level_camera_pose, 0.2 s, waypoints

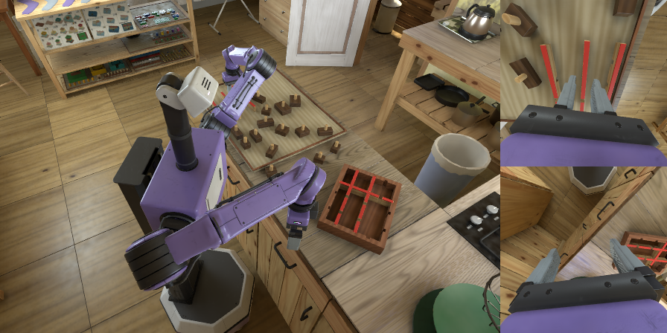R 115 730 421, 0 100 0, 16 0 99, 94. L -85 939 1314, 0 100 0, -92 0 -38, 30. Base. Camera 1067, 0 75 66, 100 0 0
R529682355500600500516500599094 L479735579500600500408500462030 B500500500

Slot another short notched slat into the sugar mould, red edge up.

L477747580500600500412500452030 B500500501
